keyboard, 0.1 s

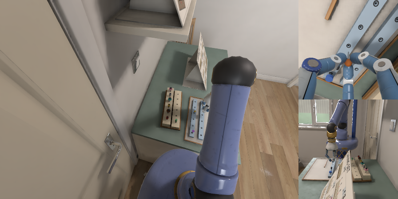R 365 691 432, 0 100 0, -96 0 28, 9, tips 0 -12 146, 10 6 147, -12 7 146. Base. Camera 782, 0 80 60, 100 0 0

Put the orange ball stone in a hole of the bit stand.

> a2 r2 x9
